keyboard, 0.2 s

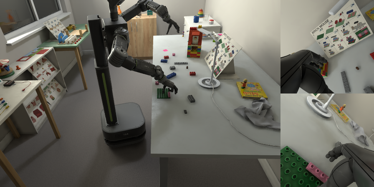R 166 752 1141, 0 100 0, 100 0 -9, 74, tips 13 -4 105, 20 83 106, 5 82 105, -8 34 55, -18 33 50. L 245 456 1596, 0 100 0, -97 0 -23, 81, tips 13 10 103, 18 -89 104, 3 -90 105, -11 -90 102, -24 -88 86. Base. Camera 1527, -3 55 84, 100 6 0

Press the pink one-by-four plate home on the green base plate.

R> d9 r1 x20 thumb 0 6 0 index 0 -6 0 middle 0 -7 0
